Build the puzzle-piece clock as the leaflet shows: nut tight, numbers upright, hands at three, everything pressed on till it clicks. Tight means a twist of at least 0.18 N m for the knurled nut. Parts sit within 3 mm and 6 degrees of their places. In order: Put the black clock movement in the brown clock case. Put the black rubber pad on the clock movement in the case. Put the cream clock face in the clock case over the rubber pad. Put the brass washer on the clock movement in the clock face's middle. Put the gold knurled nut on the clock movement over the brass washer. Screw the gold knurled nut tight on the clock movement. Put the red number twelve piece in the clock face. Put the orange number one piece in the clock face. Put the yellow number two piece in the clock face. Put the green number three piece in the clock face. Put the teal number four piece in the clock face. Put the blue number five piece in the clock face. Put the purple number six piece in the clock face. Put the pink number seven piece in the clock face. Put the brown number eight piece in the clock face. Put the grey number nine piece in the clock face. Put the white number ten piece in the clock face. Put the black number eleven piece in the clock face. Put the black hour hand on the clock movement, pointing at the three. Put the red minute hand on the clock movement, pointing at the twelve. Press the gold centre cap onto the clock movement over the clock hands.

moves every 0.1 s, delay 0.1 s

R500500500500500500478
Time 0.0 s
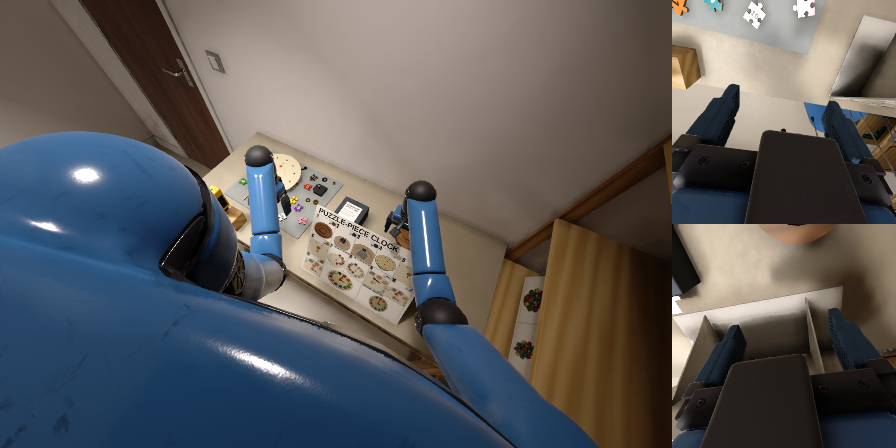C559 R557684351500600500585500448094e555631271 L447678378500600500585500448094e457644303

L499500497501499500500
L496501493504497500500
R500499499 L491503485504492500500
L486505474501488500460
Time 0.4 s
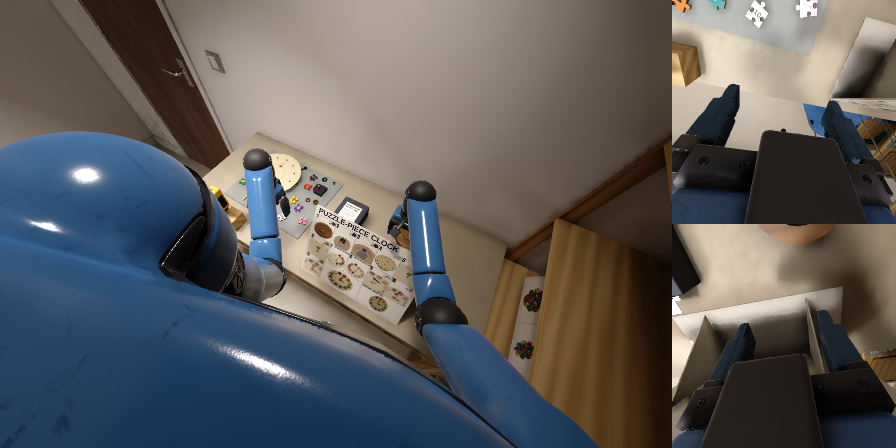C559 R557684351500600500585500448072e555631271 L445678376500600504587502451094e457645300

L483506467500486500460
L482506464500484500460
L482506462500483500500
L482506461500483500460
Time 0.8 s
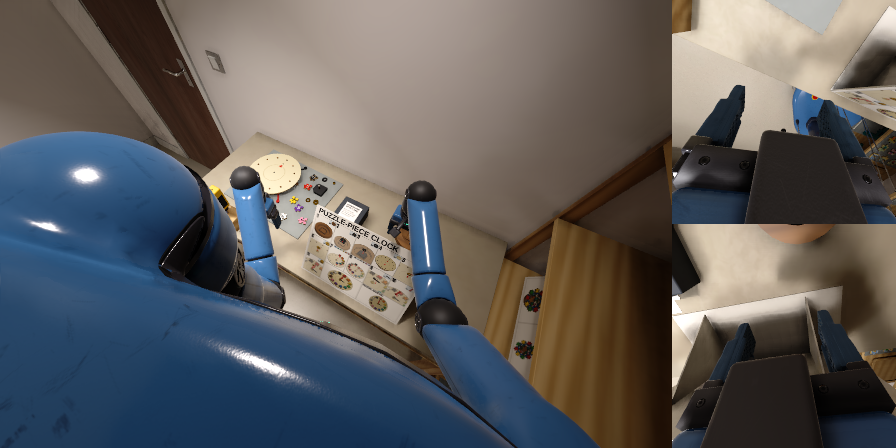C559 R557684351500600500585500448072e555631271 L438681362499600504596502473076e457649288

L483507462499483500460
L483508463497483499472
L483508465496484499500
L484507468497485499500
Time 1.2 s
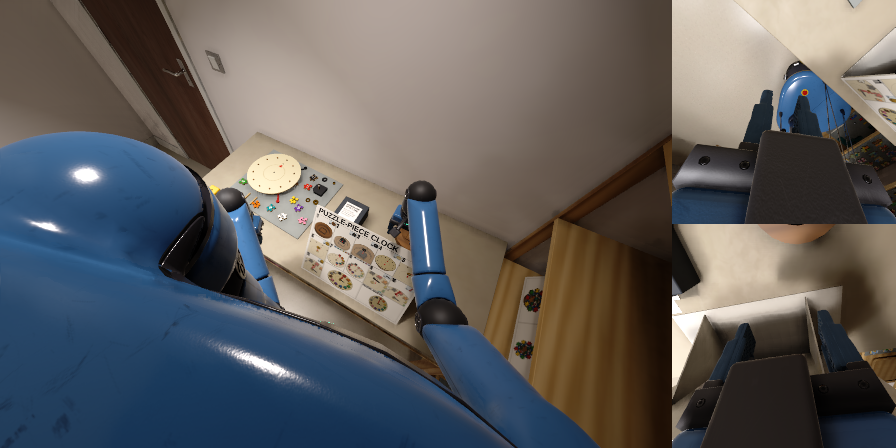C559 R557684351500600500585500448072e555631271 L430684345500600502600500499026e459650275

L487505474499488500500
L491504482499492500500
L495502490499496500500
hold
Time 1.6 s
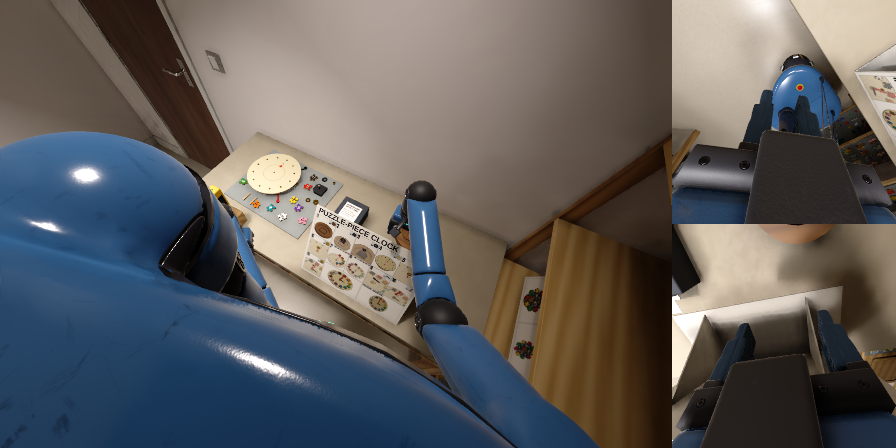C559 R557684351500600500585500448072e555631271 L425686335500600500599499515026e463650268

hold
hold
B501502502
B504508508
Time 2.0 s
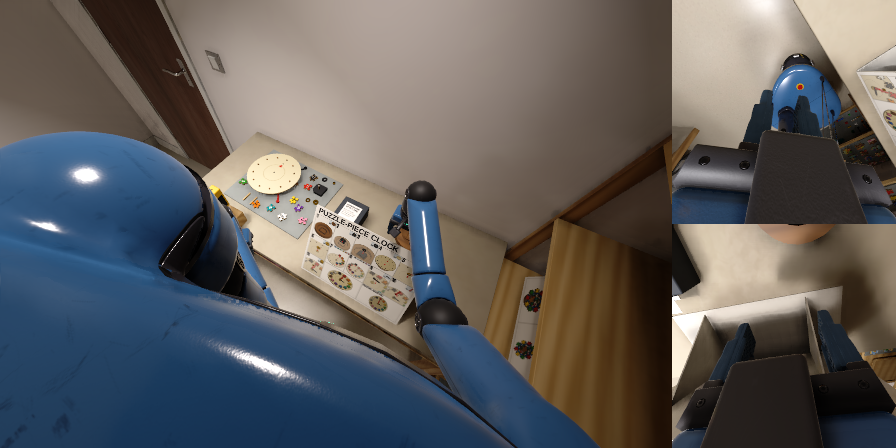C559 R557684351500600500585500448072e555631271 L425686334500600500599500515026e463650268

B508517516
L498501502500500500500 B512525524
B515533531
L497503504 B518540537
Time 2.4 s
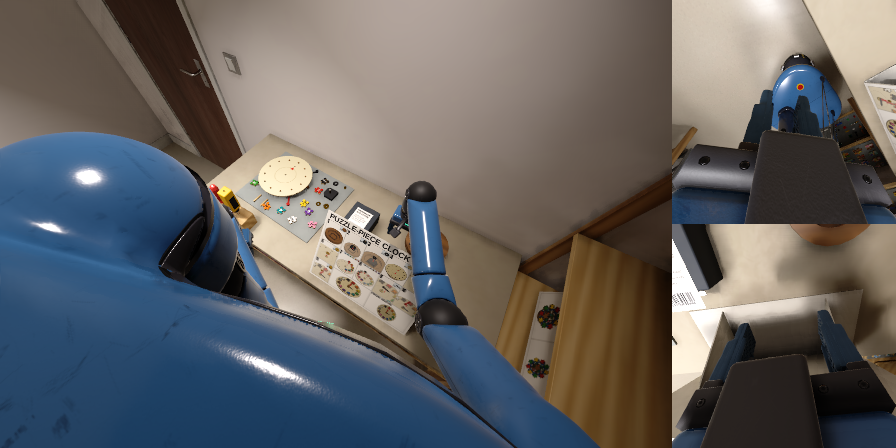C559 R557684352500600500585501448072e555631270 L424686335500600500599500515026e463650268

B520546543
B522552549
B524556553
B525559555
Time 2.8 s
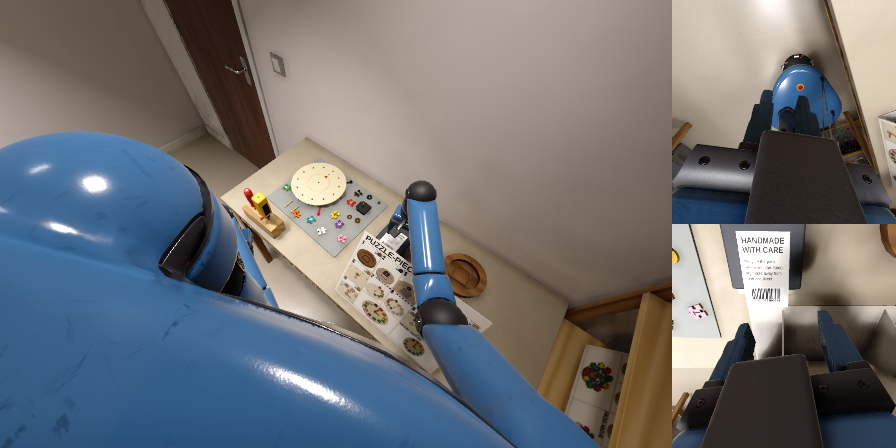C559 R557684351500600500585500448072e557631267 L424686335500600500599500515026e465650266

B525561557
B526562558
B526561559
B525560557
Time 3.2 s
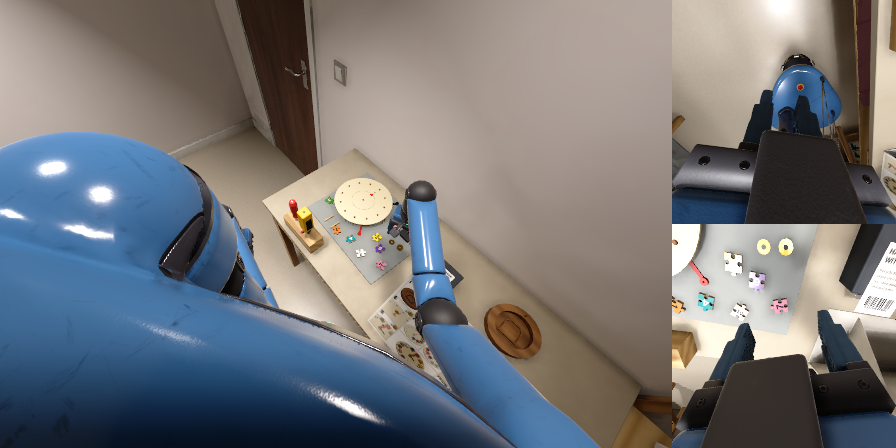C559 R557684351500600500585500448072e557631266 L425686334500600500599500515026e466650265

B525558555
B524554551
B521549546
B519543541
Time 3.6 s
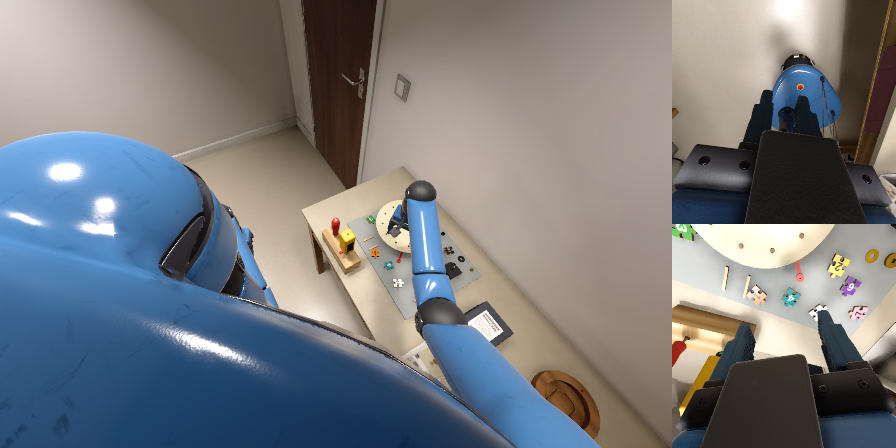C559 R557684351500600500585500448072e557631267 L425687334500600500599500515026e466650265

B516537535
B513529528
B510521521
B507513513
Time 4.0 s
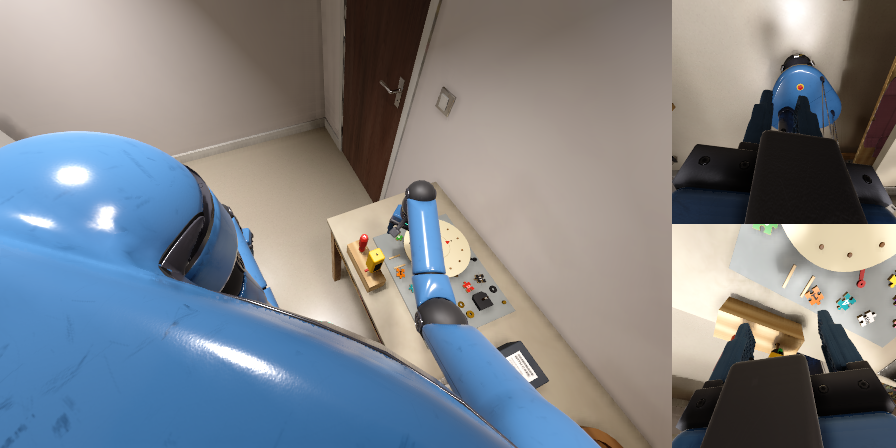C559 R558684350500600500585499448072e557631269 L425687334500600500599500515026e465650266

hold
hold
hold
hold
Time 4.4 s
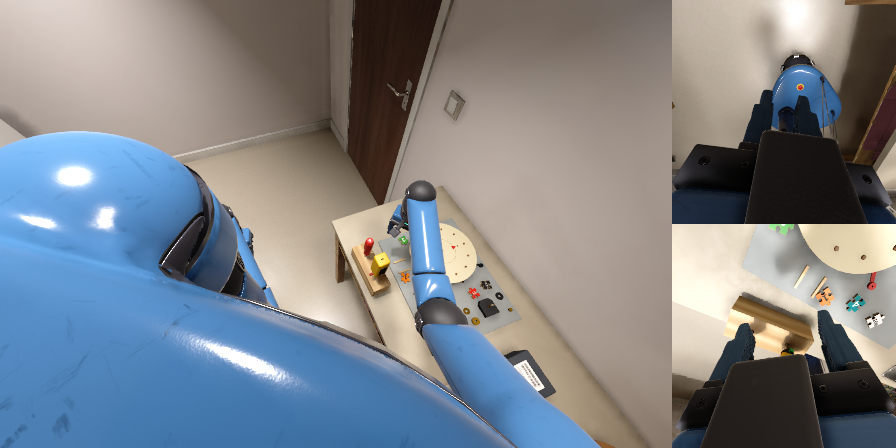C559 R557684351500600500585500448072e555631271 L425686334500600500599500515026e463650268

hold
hold
R505503498500498500500
R514505492500496500500
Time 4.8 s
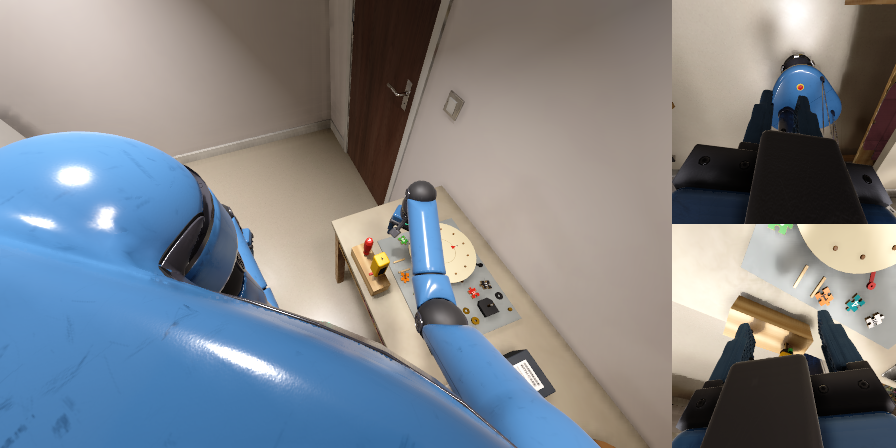C559 R558684351500600500586500448072e555631271 L425686334500600500599500515026e463650267

R526508484500492500500
R536510478500489500500
R541513475500488500500
R543515475500487500500
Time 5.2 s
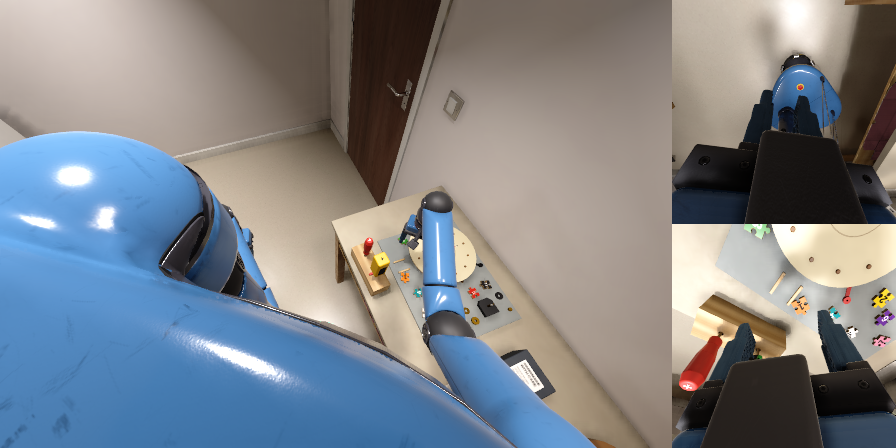C559 R570688344500600500592500460072e559635266 L425686334500600500599500515026e463650268

R543517475500486500500
R543516475500486500500
R542515475500487499500
R542514475500487499500
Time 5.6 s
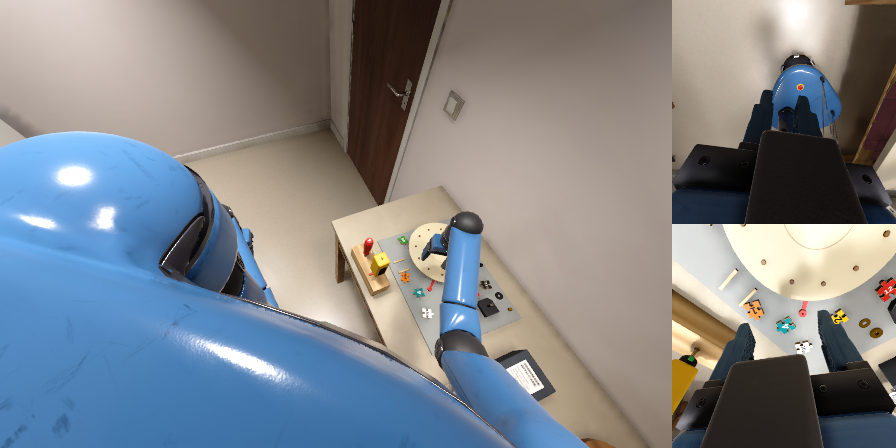C559 R590696332499600500598501481072e565640256 L425686334500600500599500515026e463650268

R543514473500486499500
R543514474500486500500
R542515474499487500500
R542515475500487499500
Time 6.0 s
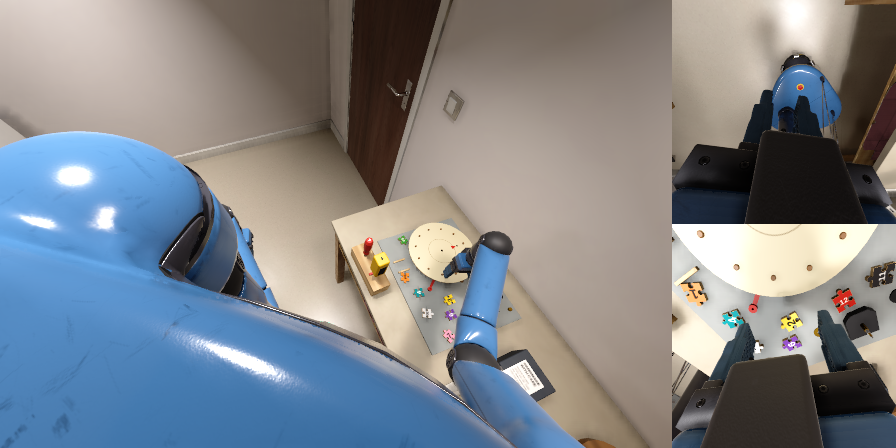C559 R609702321499600500600501502072e570641251 L425686334500600500599500515026e463650268

R543515475500487499500
R543516474500487499500
R541515475500487499500
R536514477500488500500
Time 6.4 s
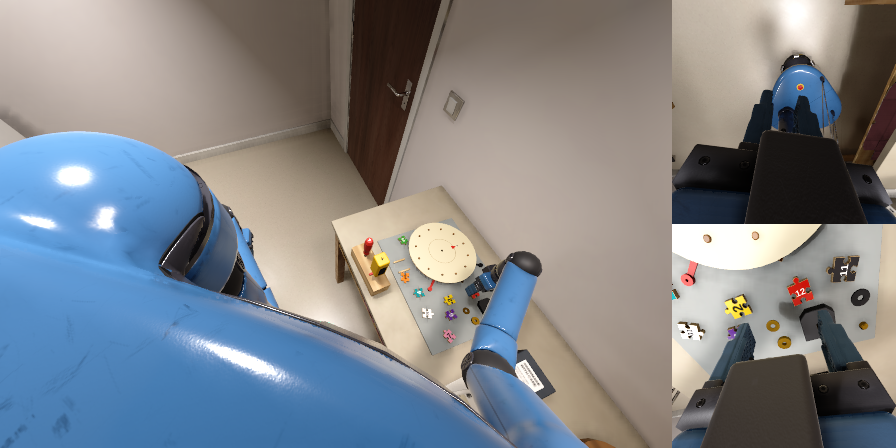C559 R628709309500600500598500522072e577641247 L425686334500600500599500515026e463650268

R527510484500491500500
R517506490500494499500
R508502495
hold
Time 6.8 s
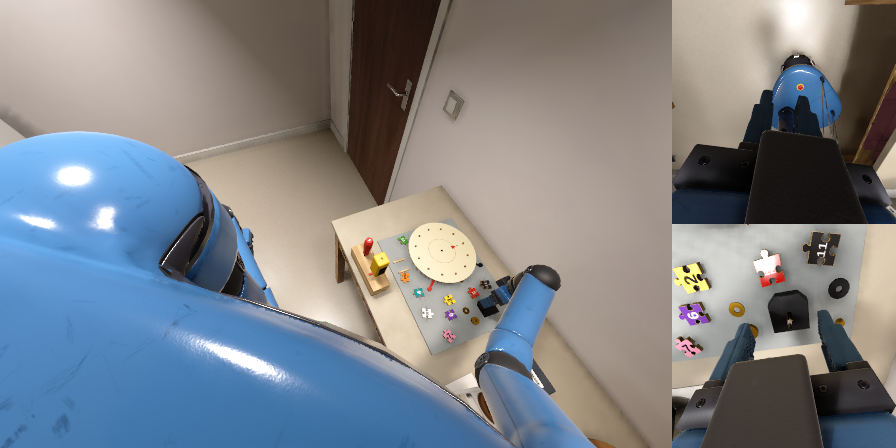C559 R638714302500600500594500534072e583639246 L425686334500600500599500515026e463650268

R500499500
hold
R501501500
R504506497500501500500
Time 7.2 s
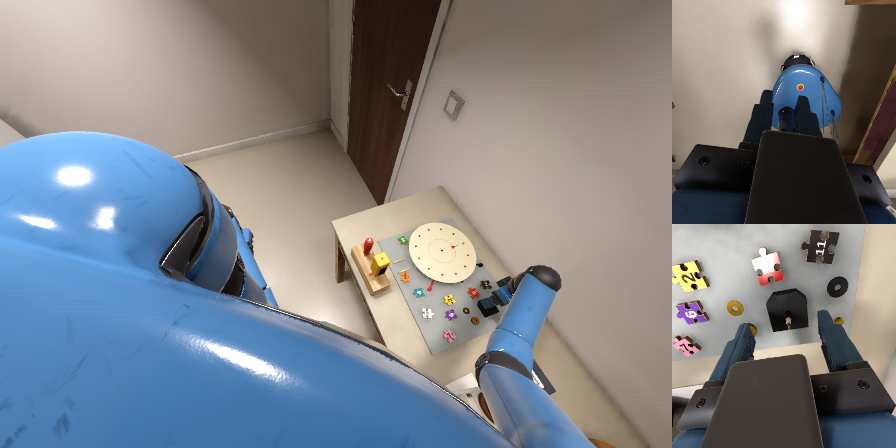C559 R638713302500600500594500534072e583639246 L425686334500600500599500515026e463650268

R506513493
R504521494499501500500
R500526498
R499522500500500500500
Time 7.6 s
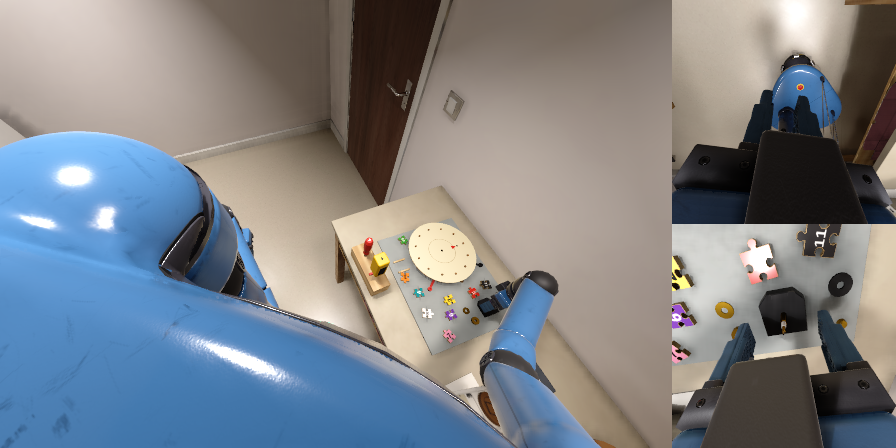C559 R640721300500600499595500532072e585638247 L425686334500600500599500515026e463650268

R499515501
R500508500
R500503500500500500481
R501501500
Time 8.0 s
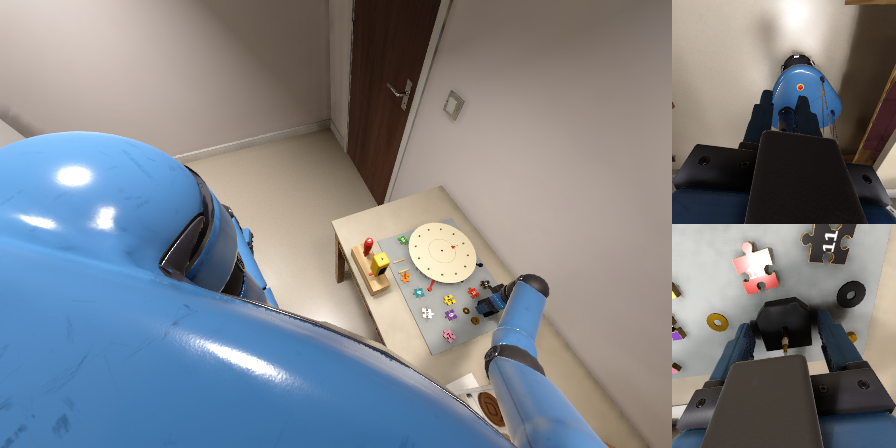C559 R640727300500600499595500533072e587636249 L425686334500600500599500515026e463650268

R500501500
hold
hold
hold
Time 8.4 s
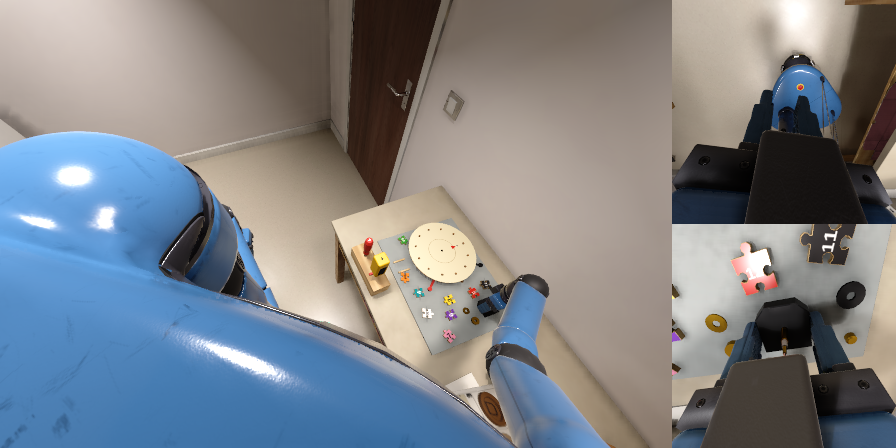C559 R640727300500600499595500533055e588636250 L425686334500600500599500515026e463650268

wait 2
R500493500
R500483500
R500470500
R501460499
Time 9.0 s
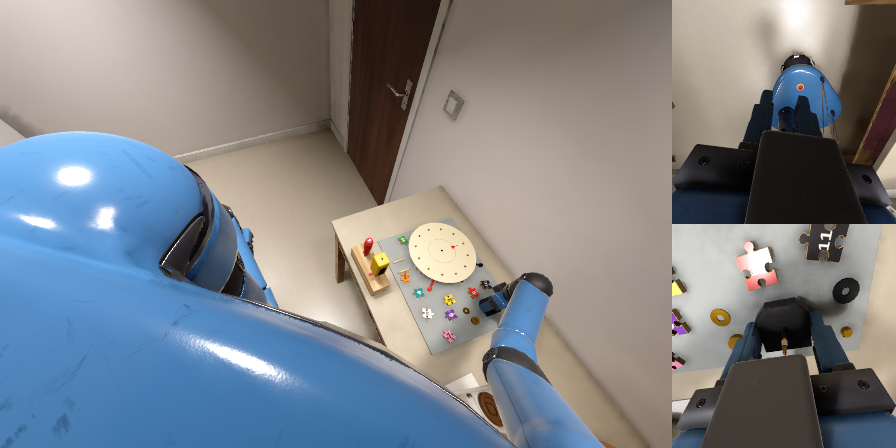C559 R640722300500600499595500533055e586637248 L425686334500600500599500515026e463650268

R506462491500504500500
R512471481500508500500
R521484469500513500500
R527495459500517500500
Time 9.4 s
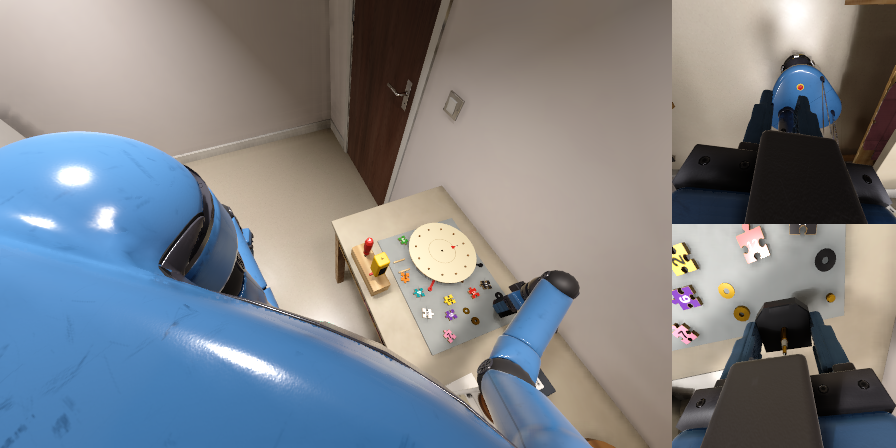C559 R644707295500600500597500525055e584640243 L425686334500600500599500515026e463650268

R530499455500518500500
R530499455500519500500
R530499456500519500500
R531500456499519500500
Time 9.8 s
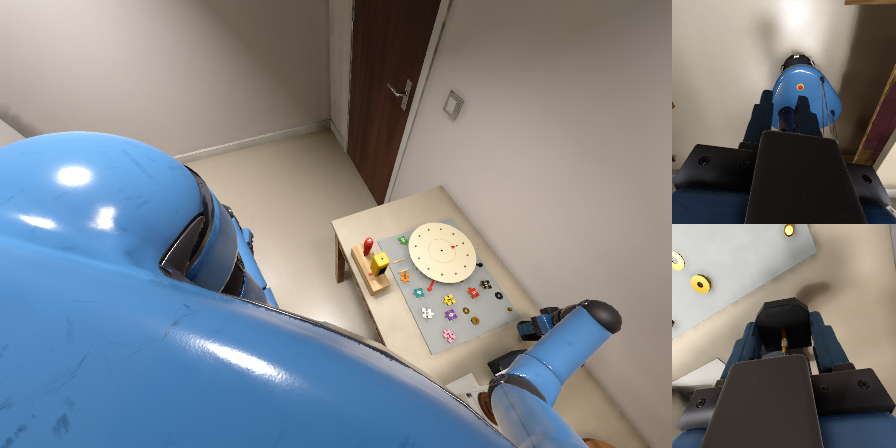C559 R657707275500600500600500496055e587641236 L425686334500600500599500515026e463650268

R531500455499519500500
R531499455500519500500
R528500453500519500500
R524500451499519499500
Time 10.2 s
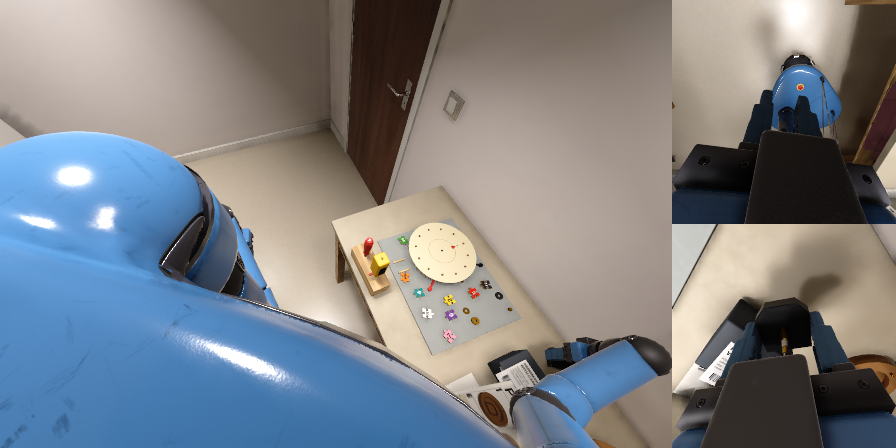C559 R671707255499600500594501467055e595639230 L425686334500600500599500515026e463650268

R513500448499519499500
R504499446500519500500
R499499446500519500500
R497499446500519500500
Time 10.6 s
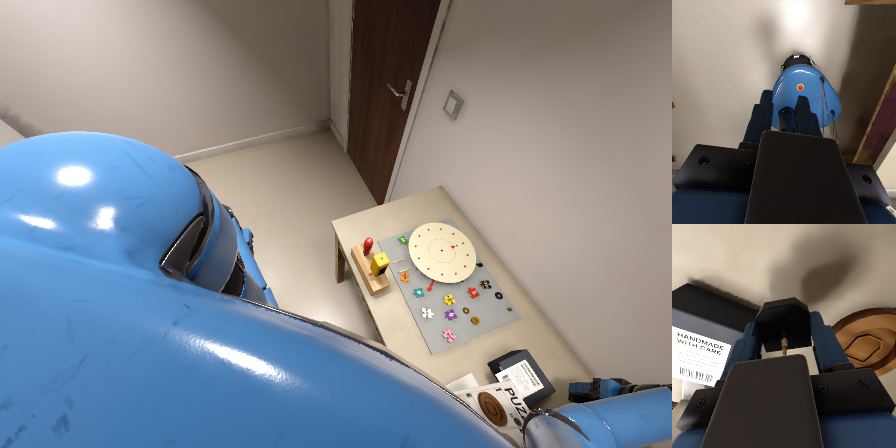C559 R676707231500600500580501441055e597638222 L425686334500600500599500515026e463650268

R497500446499518500500
R499500445499518500500
R498501445500519500500
R497502445500519500500
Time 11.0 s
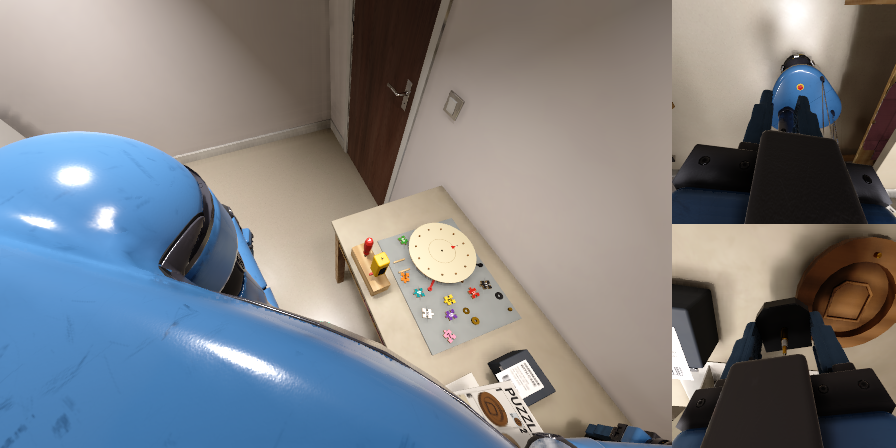C559 R674707207500600500560501420055e595640214 L425686334500600500599500515026e463650268

R497501448499518500500
R498500455499516500500
R499506468499511500500
R499513481499507500500
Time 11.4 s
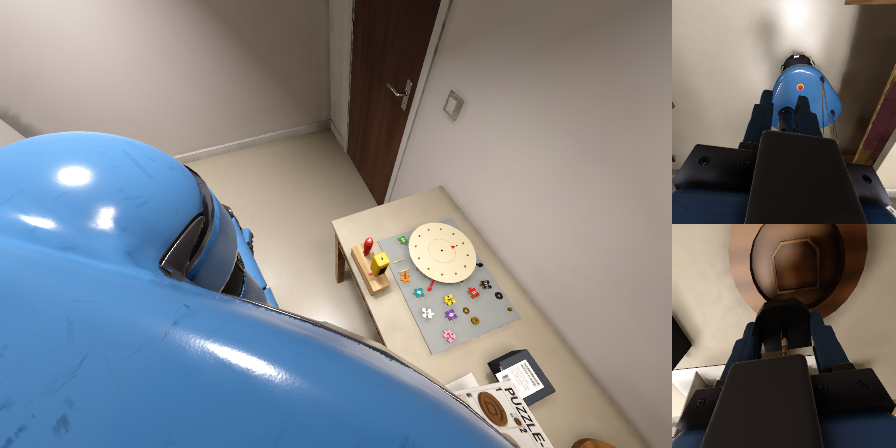C559 R673708185500600500537500407055e596638205 L425686335500600500599500515026e463650268

R500509491
hold
R500500501
hold
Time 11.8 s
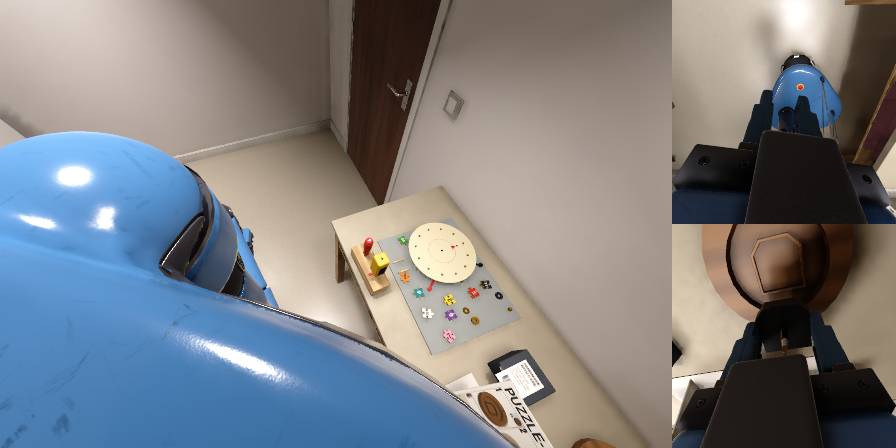C559 R673711182500600500533500406055e598637203 L425686334500600500599500515026e463650268

B501499500
B506495500
B514488500
B520482501
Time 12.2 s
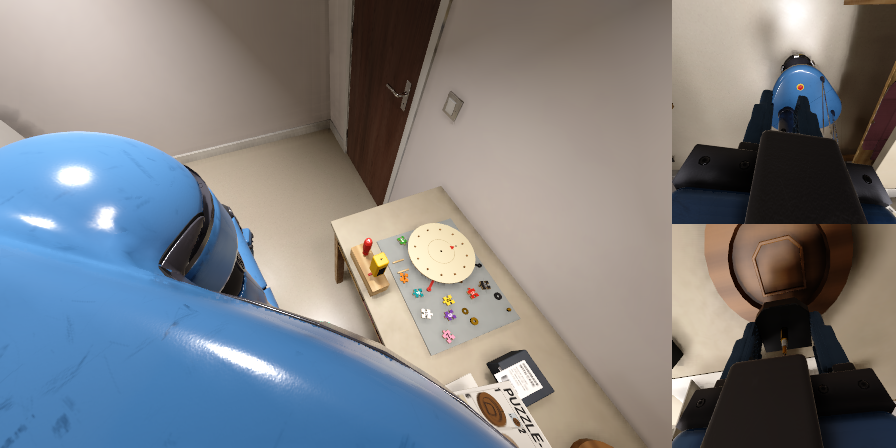C559 R674711182500600500533500406055e598637204 L426687335500600500599500515026e464650268

B521482501
B516487500
hold
hold
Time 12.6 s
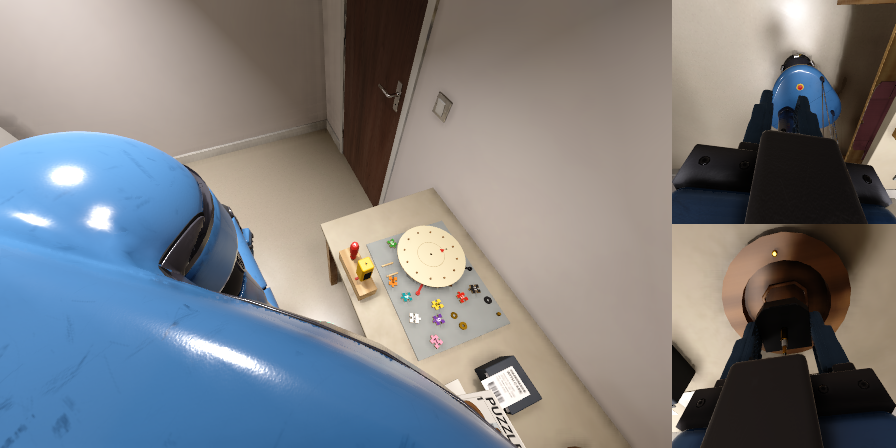C559 R671713181499600499534500406055e594637202 L423686334499600500599501515026e459650267

hold
hold
hold
hold
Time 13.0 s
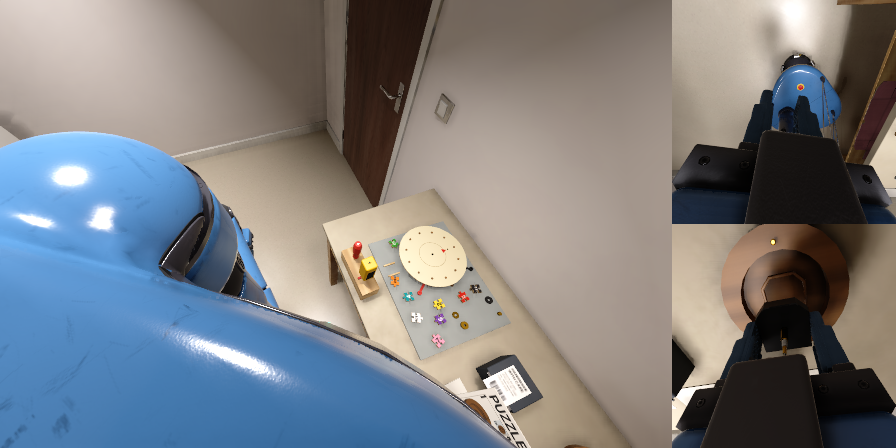C559 R675711182500600500534500406055e601637204 L426687335501600500599499515026e466650269

hold
hold
hold
hold
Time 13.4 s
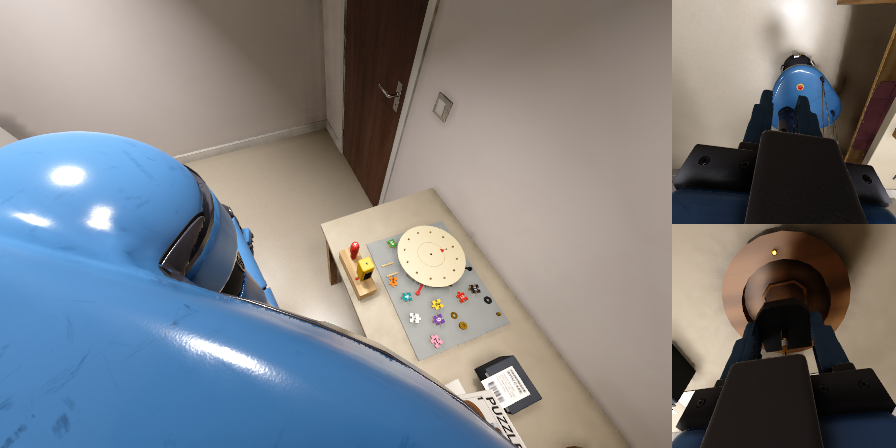C559 R672712182499600499534500406055e596637203 L424686334500600500599500515026e461650267

R498499499499500502500
R501502499498500504500
R504506500497499507500
R504509500497499510500
